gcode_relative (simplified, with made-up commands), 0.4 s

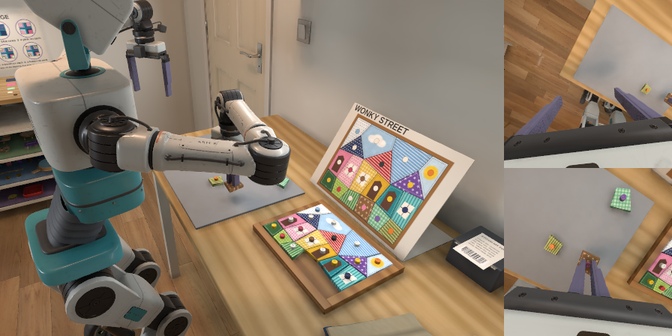R 395 -136 854, 0 0 -100, 21 -98 0, 13. L 332 280 1045, 0 0 -100, 50 -87 0, 128. Base. Camera -94 -908 1451, 50 69 -52, 81 -59 0

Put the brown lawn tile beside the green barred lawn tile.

T1 G91 G1 X-3.9 Y-83.8 Z0.6 A-0.2 B0.1 C1.0 S0.4
